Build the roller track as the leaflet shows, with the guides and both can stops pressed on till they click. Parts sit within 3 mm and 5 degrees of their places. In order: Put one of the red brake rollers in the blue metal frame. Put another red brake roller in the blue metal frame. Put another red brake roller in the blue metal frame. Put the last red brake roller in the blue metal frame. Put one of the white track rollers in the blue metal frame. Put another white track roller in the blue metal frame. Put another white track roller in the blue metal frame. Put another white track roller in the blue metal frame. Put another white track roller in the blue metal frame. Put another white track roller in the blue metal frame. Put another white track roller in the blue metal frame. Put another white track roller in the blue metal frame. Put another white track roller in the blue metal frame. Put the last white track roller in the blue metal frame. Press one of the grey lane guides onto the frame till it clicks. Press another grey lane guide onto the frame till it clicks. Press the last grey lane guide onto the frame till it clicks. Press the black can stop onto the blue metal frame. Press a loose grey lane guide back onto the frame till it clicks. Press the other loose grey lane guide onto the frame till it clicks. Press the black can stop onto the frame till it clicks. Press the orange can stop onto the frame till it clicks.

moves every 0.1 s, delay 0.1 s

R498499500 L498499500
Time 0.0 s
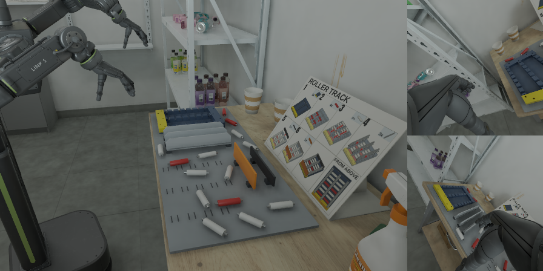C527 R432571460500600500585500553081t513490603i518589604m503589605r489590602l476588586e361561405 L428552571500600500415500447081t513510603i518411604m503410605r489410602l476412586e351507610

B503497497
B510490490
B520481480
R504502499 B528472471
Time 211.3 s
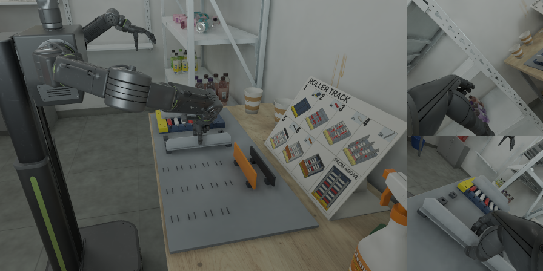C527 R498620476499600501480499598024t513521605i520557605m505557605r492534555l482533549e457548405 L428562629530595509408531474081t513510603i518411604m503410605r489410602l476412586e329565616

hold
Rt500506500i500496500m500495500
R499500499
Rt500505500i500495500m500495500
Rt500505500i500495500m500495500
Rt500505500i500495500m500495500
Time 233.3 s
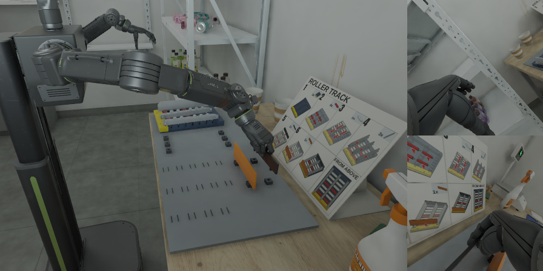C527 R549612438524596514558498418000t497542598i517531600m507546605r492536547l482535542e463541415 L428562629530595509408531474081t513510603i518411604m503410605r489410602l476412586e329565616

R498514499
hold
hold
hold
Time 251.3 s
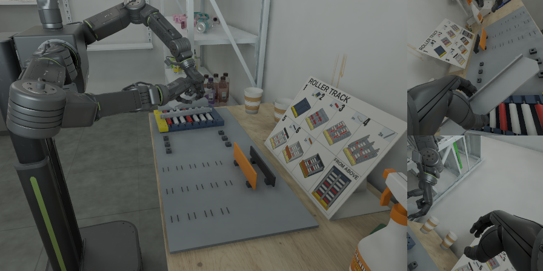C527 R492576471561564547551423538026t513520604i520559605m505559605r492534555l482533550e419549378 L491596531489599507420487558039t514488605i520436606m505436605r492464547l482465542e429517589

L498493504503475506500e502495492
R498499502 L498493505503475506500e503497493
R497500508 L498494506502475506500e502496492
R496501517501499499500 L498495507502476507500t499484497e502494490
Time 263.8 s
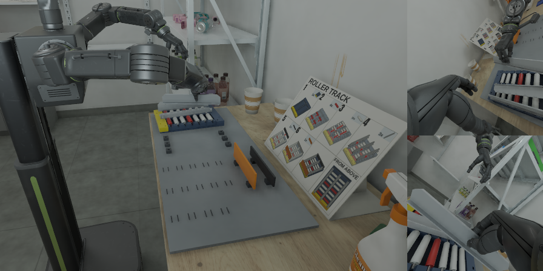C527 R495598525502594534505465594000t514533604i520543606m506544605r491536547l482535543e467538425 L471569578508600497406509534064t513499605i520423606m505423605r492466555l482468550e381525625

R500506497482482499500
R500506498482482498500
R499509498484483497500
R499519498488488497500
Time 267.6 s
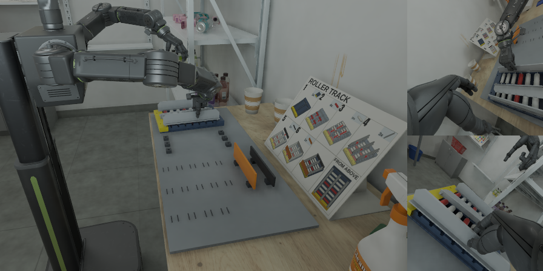C527 R496615523494599509472489596000t513534604i520544606m505544605r491536547l482535543e471546439 L471569578508600497406509534064t513499605i520423606m505423605r492466555l482468550e381525625

hold
hold
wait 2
R499502499
R499505499
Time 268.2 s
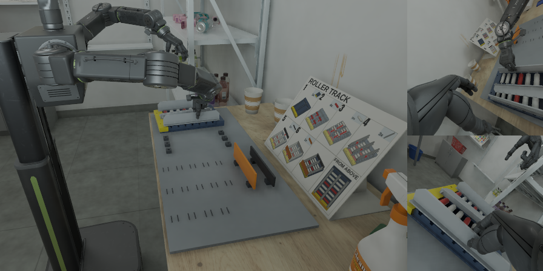C527 R496616523494599509472489596000t513534604i520544606m505544605r491536547l482535543e471546439 L471569578508600497406509534064t513499605i520423606m505423605r492466555l482468550e381525625

R499507499
R499508499
R499508499
R499509499
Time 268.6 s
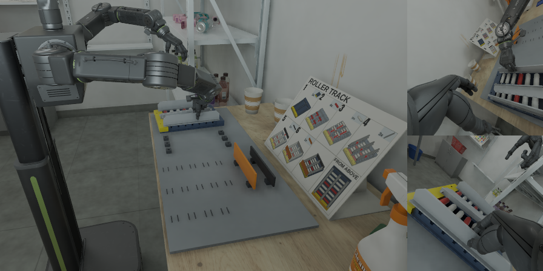C527 R496617523494599510473489596000t513534604i520544606m505543605r491536547l482535543e471547439 L471569578508600497406509534064t513499605i520423606m505423605r492466555l482468550e381525625

hold
R499508499t505537477i495480489
R499506499
R499504499
R499503499
hold
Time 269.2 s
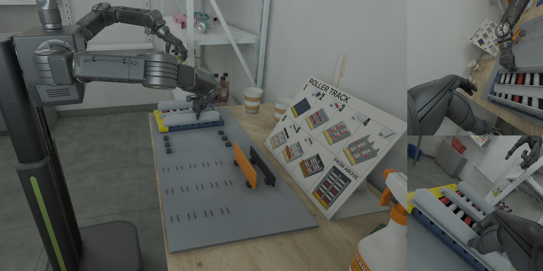C527 R496617523494599510473489596000t513534604i520544606m505543605r491536547l482535543e471547440 L471569578508600497406509534064t513499605i520423606m505423605r492466555l482468550e381525625

hold
Rt505534480i495482491m499483490
Rt503527486i496485493m499487493r500501499
R499503499t502519492i497490496m500491496
R499502499t501515495i497492497m500493497
R499500499t500512496i498493497m499494497
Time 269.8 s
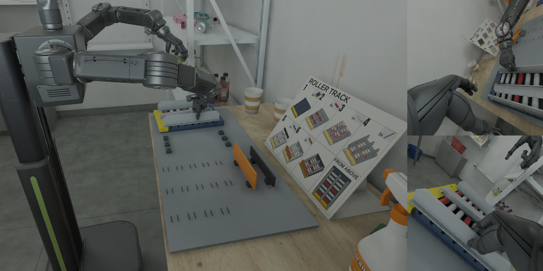C527 R496617523494599510473489596000t513533604i520544606m507544605r491537547l482535543e471547439 L471569578508600497406509534064t513499605i520423606m505423605r492466555l482468550e381525625

R498499499t500509497i499494498m498495498
R498498499t500508497i499495498m499496498r500499501l500500501
R499497499t500507498r500499502l500499501
Rt500506498i499496498m500497498r500499503l501499502
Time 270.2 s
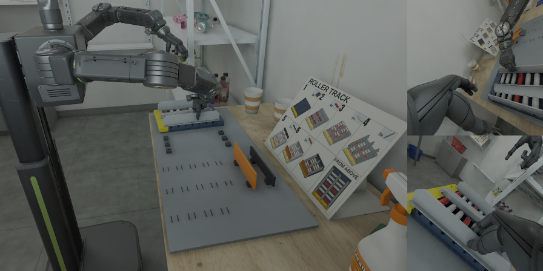C527 R496617523494599509472489596000t513532605i521544606m506544606r491536547l481535543e471547439 L471569579508600497406509534064t513499605i520423606m505423605r492466555l482468550e381525625

Ri499497499m499497499l501499502
Rt500505499r500499502l501499502
Rr500499502l500499502
Rr500499502
Rm500497498r500500502l500500502
hold
Rt500505498
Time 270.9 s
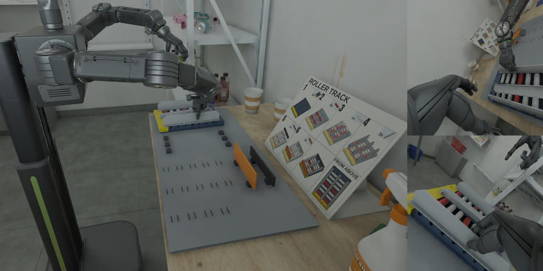C527 R496616523494599509472489596001t513531605i521545606m505545606r492534552l482533547e471546439 L471569579508600497406509534064t513499605i520423606m505423605r492466555l482468550e381525625

Rt500502499i500498499m500499499 Lt500496500i500503500m500503501
Rt500500501i500499500m500500501r500500499l500500499
R499498498t500499500i500501500m500501500 Lm500503500
Rt500499500i500502500m500502500 Lt500496500m500502499
Rt500498499i500503499m500502499 Lt500489500i500504500m500506499r500499499l500499498
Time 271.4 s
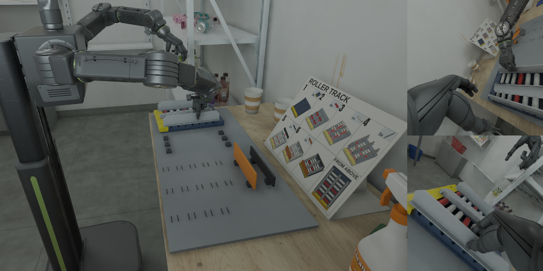C527 R496616523494599509472489596004t513530606i521546606m505546606r492535552l482533547e471546439 L471569578508600497406509534056t513495605i520426606m505427605r492466555l482468550e381525625

Rt500497500i500503500m500503500 Lt500499500i500499500m500501500r500500501l500499500
Rt500493500i499508500m500508500r500500501l500500501 Lt500503500i500500499m500498501
Rt500491500i499510500m500511500r500499502 Lm500497500l500500501
Rt500494499r500499503l500500501
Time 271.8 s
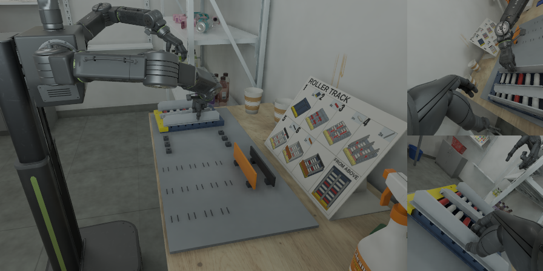C527 R496616523494599509472489596014t513525605i520552606m505552606r492534552l482533547e471546439 L471569578508600497406509534054t513493605i520426605m505427606r492466556l482467550e381525625

Rm500504499r500500502l501500501
Rr500500502l501500501
Rl500500501
Rl500500501
Rl500500501
R499495499
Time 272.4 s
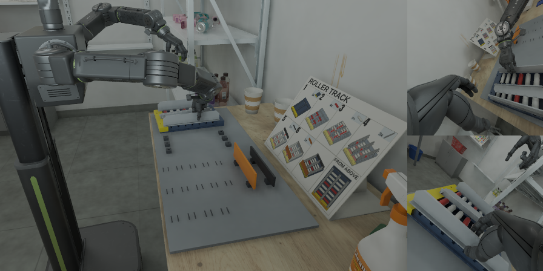C527 R496616523494599509472489596024t513521604i520558606m505558605r492534555l482533549e471546439 L471569578508600497406509534055t513494605i520427605m505427605r492466556l482467550e381525625

R499488499
R499476499
R499463499
R499457497502503500500
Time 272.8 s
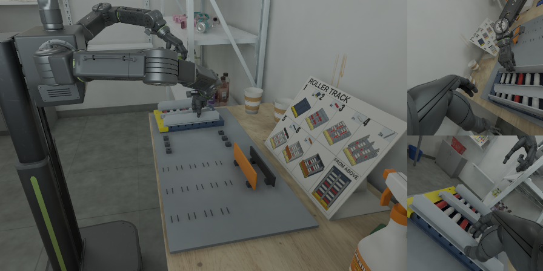C527 R496611523494599509472489596024t513521604i520558606m505558605r492534556l482533550e471544438 L471569578508600497406509534055t513494605i520427605m505427605r492466556l482467550e381525625

R499457494505507501500
R500462491509512502500 L501501494500504500500
R500467488512516502500 L506504485500511500500
R501472485514519502500 L511507476500518500500
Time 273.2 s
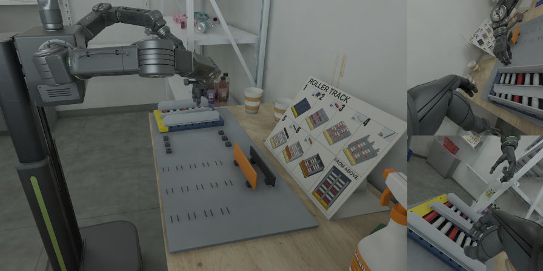C527 R496598521495599516481483597024t513521604i520558606m505558605r492534556l482533550e470537433 L472569578508600497407509536055t513494605i520427605m505427605r492466556l482467550e381525625

R501476483514520501500 L514509471500522500500e531496491
R501479480515520501500 L516510468500525500500e535500490
R501481478515520500500 L515510468500526500500e536503489
R501483476514519499500 L515512467500526500500
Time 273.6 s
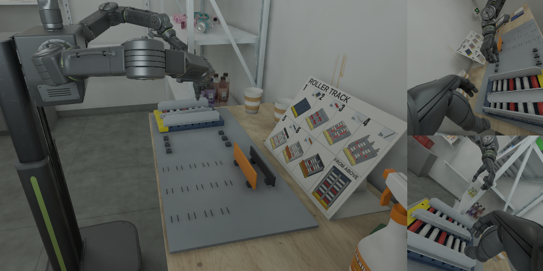C527 R497590516500594534505466594024t513521604i520558606m505558605r492534556l482533550e463535417 L477573568506600495421508561055t513494605i520427605m505427605r492466556l482467550e392525622

R502485474514519498500 L515512467500526500500
R501487474514519497500 L515515468500526500500
R501488473514520496500 L514519470500526499500
R501488473514520496500 L513523472500526499500
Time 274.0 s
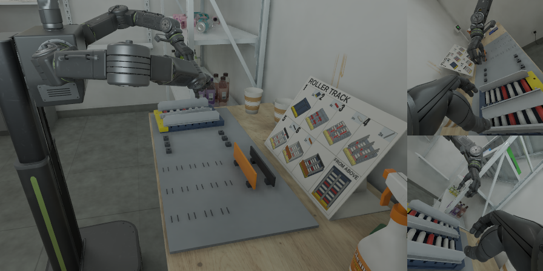C527 R498585508512587547524452584024t513521604i520558606m505558605r492534556l482533550e456535405 L482578557504600494442507581055t513494605i520427605m505427605r492466556l482467550e405529617

R500487474513520495500 L511527476500526499500
R500487474513520494500 L509534480500521500500e530523483
R500487475513520493500 L507544484500514500500e525524485
R500488475512520493500 L504551489e518525489
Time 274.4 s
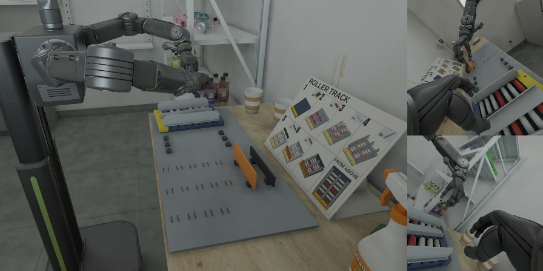C527 R499582500526580554536440571024t513521604i520558606m505558605r492534556l482533550e450535398 L485586551502600494462507592055t513494605i520427605m505427605r492466556l482467550e413534613

R500488475512519492500e480514480 L501555494e511527494
R501489476511519492500e481518481 L499550498e508526497
R501489477510518492500e483521484 L499541500e505522497
R500491482507515493500e488517489 L499528500e504515499
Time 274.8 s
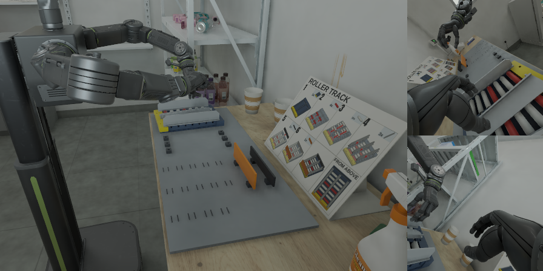C527 R500578492545569556544428553025t513521604i520558606m505558605r492534556l482533550e443538391 L486603549502600494466507594055t513494605i520427605m505427605r492466556l482467550e417543610

L499516500
R499497495
hold
R499499500
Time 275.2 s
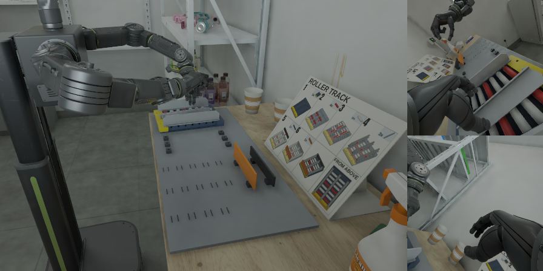C527 R501576489554564554546423545025t513521604i520558606m505558605r492534556l482533550e440542388 L486609549502600494466507594055t513494605i520427605m505427605r492466556l482467550e418546610

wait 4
R498500502 L499499501
hold
hold
R499499501
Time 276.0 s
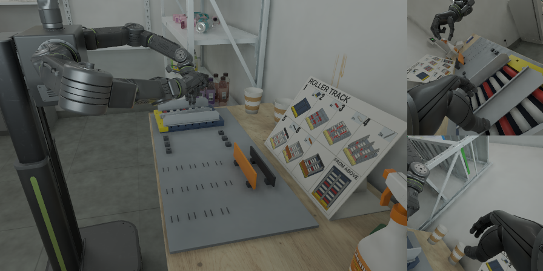C527 R501576489554564554546423545025t513521604i520558606m505558605r492534556l482533550e440542388 L486609549502600494466507594055t513494605i520427605m505427605r492466556l482467550e418546610

hold
hold
L499507501
L499514502
L499521501
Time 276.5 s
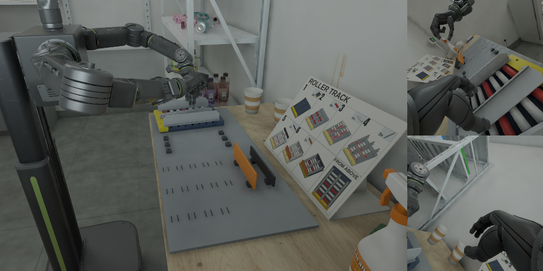C527 R501576489554564554546423545025t513521604i520558606m505558605r492534556l482533550e440542388 L487611549502600494466507594055t513494605i520427605m505427605r492466556l482467550e418547610

L499523501
L499521501
L498519501
L498514500
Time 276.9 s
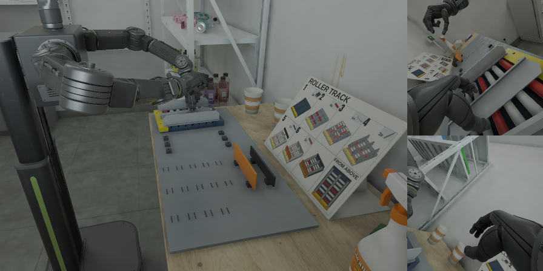C527 R501576489554564554546423545025t513521604i520558606m505558605r492534556l482533550e440542388 L487617549502600494466507594055t513494605i520427605m505427605r492466556l482467550e419551609

L498510500
L499506500
L499504501
hold
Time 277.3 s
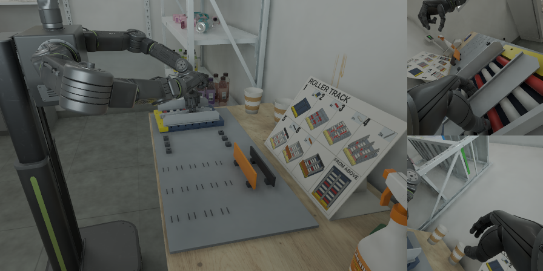C527 R501576489554564554546423545025t513521604i520558606m505558605r492534556l482533550e440542388 L487620549502600494466507594055t513494605i520427605m505427605r492466556l482467550e419553608

hold
hold
Lt500498499i500504500m500503500
Lt500496500i500507501m500505501
Lt500495500m500505500
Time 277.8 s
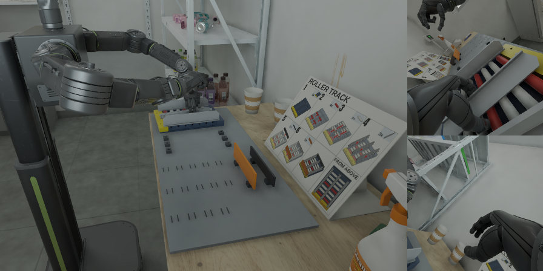C527 R501576489554564554546423545025t513521604i520558606m505558605r492534556l482533550e440542388 L487621549502600494466507594052t513493604i520429605m505428605r492466556l482467550e419554608

Lt500495500i500505500m500505500
Lt500496500i500500499m500505500
Lt500496500i500499500m500505500
Lt499500500i500501500m500501500
Lt500494499i500504500m500503499r500500499l500500499
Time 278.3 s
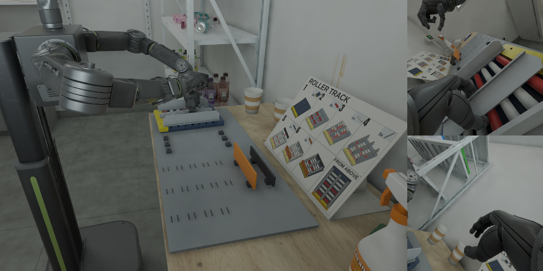C527 R501576489554564554546423545025t513521604i520558606m505558605r492534556l482533550e440542388 L487621549502600494466507594043t513489605i520433605m505434606r492466556l482467550e419554608

Lt501488498i499507499m500505498r500500497l500500498
Lt501485498i499508499m500507498l501500498
Lr500500497l501500498
Lt501485498i499508499m500509498l501500498
Lr500500498l500500498
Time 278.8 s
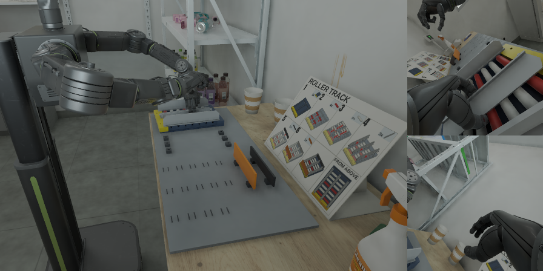C527 R501576489554564554546423545025t513521604i520558606m505558605r492534556l482533550e440542388 L487621549502600494466507594040t513487604i520435605m505435605r492466552l483467547e419554608

Lr500500498l500500498
hold
Li500508499r500500498l500500498
hold
L498498500
L498497500t501484497m500508498r499499499l500499499
L499495500
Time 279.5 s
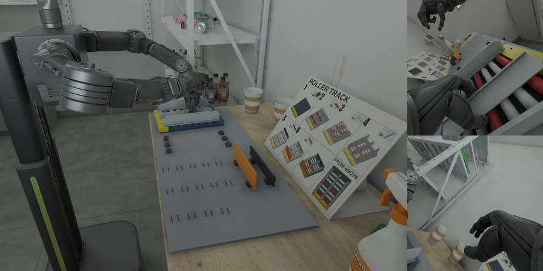C527 R501576489554564554546423545025t513521604i520558606m505558605r492534556l482533550e440542388 L486621549502600494466507594039t513487604i520436605m505435605r492467549l482467544e419554608

L499493500e502494499
L499490500r500499499l500499499
L498487500
L498483500
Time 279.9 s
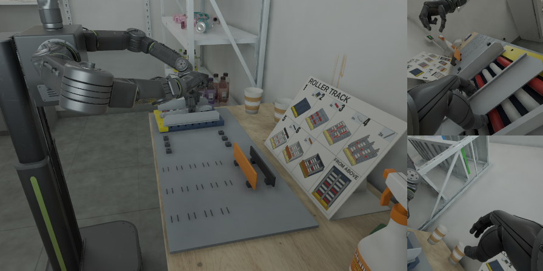C527 R501576489554564554546423545025t513521604i520558606m505558605r492534556l482533550e440542388 L487619549502600494466507594039t513487604i520436605m506435605r491466548l482465543e419552609

L499480500
L499477500
L499476500t502484497r500499499
L499476500
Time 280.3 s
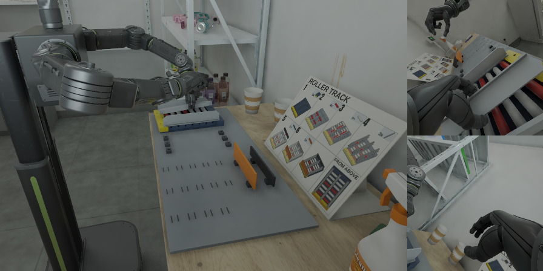C527 R501576489554564554546423545025t513521604i520558606m505558605r492534556l482533550e440542388 L487613549502600494466507594039t513487604i520436605m506435605r492465548l482465543e418549609

L499478500
L499482500
L498489501
hold
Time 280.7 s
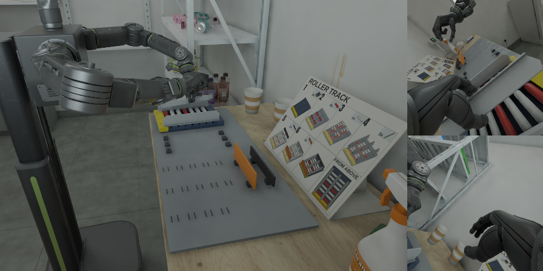C527 R501576489554564554546423545025t513521604i520558606m505558605r492534556l482533550e440542388 L487606549502600494466507594039t514487604i520435605m506435605r492464547l482465543e418546610

hold
hold
L499499500
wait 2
Rt499497500i500503499m500503500 L499490500500499500500e499493500
L499482500500496500500e498486501
